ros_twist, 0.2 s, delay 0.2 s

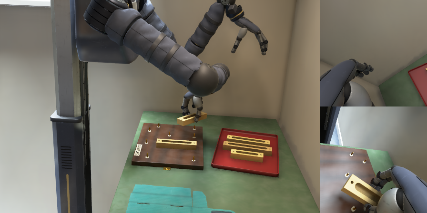R 335 72 96, 1 0 -100, -72 69 -1, 29, tips 15 24 124, 24 68 125, 6 68 126, -10 43 56, -22 42 51. L 542 222 331, 0 0 -100, -100 0 0, 96, tips 15 12 123, 21 -106 124, 4 -106 125, -13 -107 122, -28 -104 102. Camera 318 -1409 683, -7 93 -35, 100 8 4

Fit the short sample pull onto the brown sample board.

right_twist: {linear: {x: -0.199, y: -0.046, z: 0.000}, angular: {x: -0.02, y: -0.04, z: 1.06}}
right_gripper: {position: 0.014}
right_thumb: {thumb_x: 0.000, thumb_y: 0.000, thumb_z: 0.000}
right_index: {index_x: 0.000, index_y: 0.000, index_z: 0.000}
right_middle: {middle_x: 0.000, middle_y: 0.000, middle_z: 0.000}
right_ring: {ring_x: 0.000, ring_y: 0.000, ring_z: 0.000}
right_little: {little_x: 0.000, little_y: 0.000, little_z: 0.000}
left_twist: {linear: {x: 0.000, y: 0.000, z: 0.000}, angular: {x: 0.00, y: 0.00, z: 0.00}}
left_gripper: {position: 0.096}
left_thumb: {thumb_x: 0.000, thumb_y: 0.000, thumb_z: 0.000}
left_index: {index_x: 0.000, index_y: 0.000, index_z: 0.000}
left_middle: {middle_x: 0.000, middle_y: 0.000, middle_z: 0.000}
left_ring: {ring_x: 0.000, ring_y: 0.000, ring_z: 0.000}
left_little: {little_x: 0.000, little_y: 0.000, little_z: 0.000}
